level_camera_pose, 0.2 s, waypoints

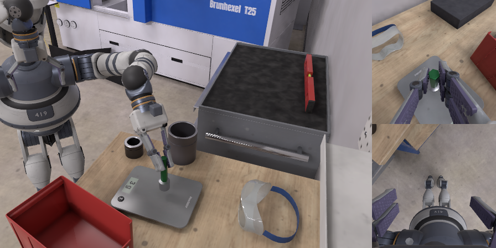R -429 488 854, 0 100 0, -90 0 -43, 120. L -38 557 603, 35 71 -61, -87 0 -50, 17. Camera 698, 2 58 81, 100 -3 0
R393622464500600500410500457120 L490639401535571439413500450017

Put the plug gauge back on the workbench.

L490639401535571439413500450000
